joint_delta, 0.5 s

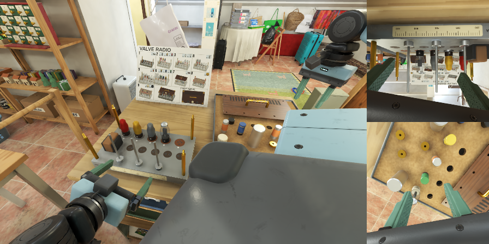R joints 93 144 -70 106 110 -90 76, 73 -666 1054, 0 0 -100, 94 -35 0, 56. L joints 108 14 -99 117 -156 40 -129, 411 -169 955, 33 -83 -45, 94 26 20, 110. Torso joints 408. Base. Head -55 40. Camera 162 -69 1323, 44 -63 -64, -82 -57 0

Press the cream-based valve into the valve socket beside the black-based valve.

R570525411412441498433500 L502500501501502501500500 T499 B500500500 E500500
